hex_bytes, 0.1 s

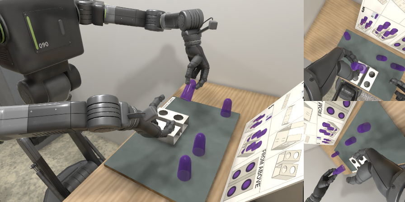R 33 336 496, 51 0 86, 30 94 -18, 72, tips 15 3 125, 23 90 125, 6 90 125, -10 40 66, -21 39 60. L 139 325 657, -41 75 -53, -76 -60 -26, 26, tips 15 -25 124, 24 -66 125, 6 -67 126, -10 -42 57, -22 -41 51. Base. Camera 1359, -1 52 86, 100 3 0

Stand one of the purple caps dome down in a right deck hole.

7F57FB82E80080080040E80080080080080080080080080080080080080080080081A82B85F6D48B37C8E0E8008008008008008008008008008027ED7EE800800800800800800
